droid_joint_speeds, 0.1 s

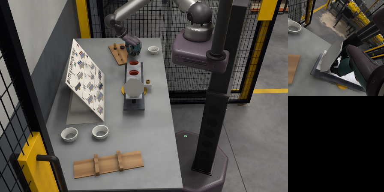R joints 43 83 62 90 -67 96 -157, 437 -78 153, -1 0 -100, -95 -30 1, 21, tips 16 23 125, 14 72 126, 7 45 70, -9 41 63, -22 41 56. Torso joints 865. Base. Camera -146 1282 1033, 27 -72 -63, -93 -36 0

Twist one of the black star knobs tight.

[0.00, 0.00, 0.00, 0.00, 0.00, 0.00, 0.00, 0.78, -0.077, 0.030, 0.000, 0.086, -0.023, -0.001, 0.000, 0.000, 0.000, 0.000, 0.000, 0.000, 0.000, 0.000, 0.000, 0.000, 0.000, 0.000, 0.00]
